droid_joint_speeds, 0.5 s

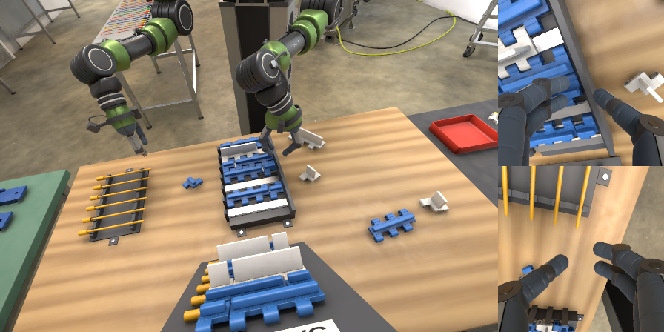R joints 0 -6 105 26 -74 131, 458 -182 122, -6 -7 -100, -68 -73 9, 27, tips 0 -22 145, 12 21 146, -12 21 146. L joints -13 -18 111 -33 -101 -76, 341 205 97, 3 -11 -99, -7 99 -11, 26, tips 0 22 146, 12 -21 147, -12 -21 147. Torso joints 793. Base. Camera 778 328 576, -57 -29 -77, -35 93 -10

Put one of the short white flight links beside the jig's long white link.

[0.00, 0.00, 0.00, 0.00, 0.00, 0.00, 0.79, 0.000, 0.000, 0.000, 0.000, 0.000, 0.000, 0.000, 0.000, 0.000, 0.33, 0.05, -0.07, 0.07, -0.18, 0.35, 0.79, 0.000, 0.000, 0.000, 0.000, 0.000, 0.000, 0.000, 0.000, 0.000, 0.000, 0.000, 0.000, 0.000]
